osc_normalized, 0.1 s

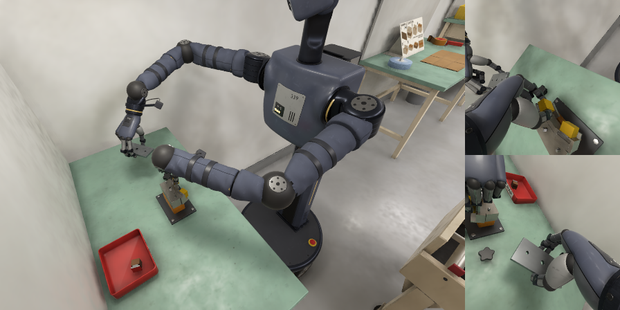R 592 -313 143, 0 0 -100, 84 54 0, 46, tips 15 16 124, 24 77 125, 6 77 125, -10 43 56, -22 42 51. L 530 -121 106, 5 -2 -100, 33 94 0, 8, tips 17 -32 124, 17 -65 125, 7 -45 62, -10 -43 56, -22 -42 51. Base. Camera 688 466 737, -43 -60 -68, -81 59 -1

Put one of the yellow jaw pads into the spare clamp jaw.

[0.000, 0.000, 0.000, 0.000, 0.000, 0.000, 0.33, 0.000, 0.000, 0.000, 0.000, 0.000, 0.000, 0.000, 0.000, 0.000, 0.000, 0.000, 0.000, 0.000, 0.000, 0.000, -0.002, 0.002, -0.009, 0.000, 0.000, 0.000, 1.00, 0.000, 0.000, 0.000, 0.000, 0.000, 0.000, 0.000, 0.000, 0.000, 0.000, 0.000, 0.000, 0.000, 0.000, 0.000, 0.000, 0.000, 0.000]
